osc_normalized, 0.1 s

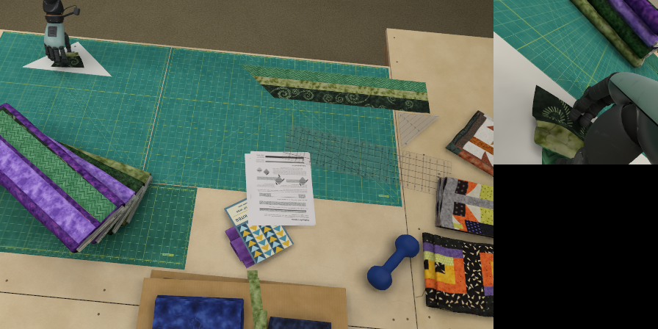R 402 -375 17, 1 -1 -100, 100 7 1, 49, tips 15 17 124, 23 79 126, 5 81 126, -13 76 122, -34 76 109. Base. Camera 1489 395 1296, -47 0 -88, -9 100 4

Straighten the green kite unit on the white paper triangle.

[0.000, 0.000, 0.000, 0.000, 0.000, 0.000, -0.97, 0.003, -0.043, -0.007, 0.004, 0.045, -0.005, 0.000, 0.043, -0.004, -0.004, 0.053, -0.005, -0.012, 0.047, -0.013, 0.000, 0.000, 0.000]
